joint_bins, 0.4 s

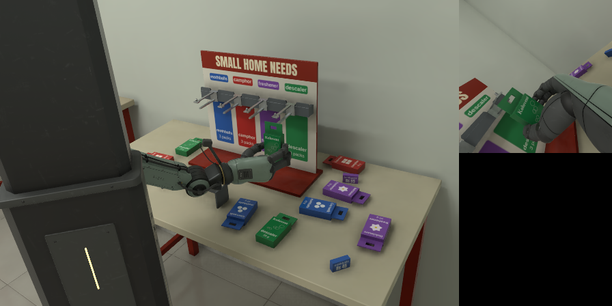R joints 74 -7 64 15 34 77, 226 -489 926, 71 -71 0, -71 -71 0, 52, tips 20 18 149, 30 89 150, 9 90 149, -13 52 68. Torso joints 819. Base. Camera -857 -204 1522, 87 -12 -47, -18 -98 -9

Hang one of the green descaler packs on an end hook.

125 130 127 133 128 124 83 129 129 128 128 128 128 128 128 128 128 128 128 128 128 128 128
